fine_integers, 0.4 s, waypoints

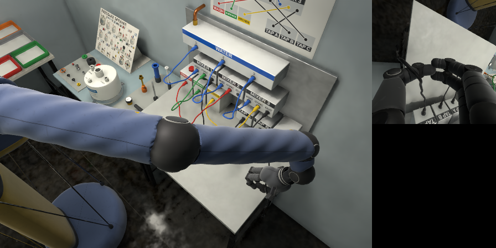R 704 -767 952, -12 44 -89, -28 85 45, 0, tips 0 -8 157, 15 3 159, -15 3 159. Base. Camera 254 -969 1961, 35 49 -80, 76 -64 -6
70404,-76744,95248,4644,-29706,-7128,0,0,-752,15706,1517,330,15905,-1517,328,15903,0,0,0

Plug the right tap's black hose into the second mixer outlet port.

70126,-77037,94125,4660,-29727,-6956,0,0,-337,15464,1517,-110,15677,-1517,-108,15683,-2,-1,1
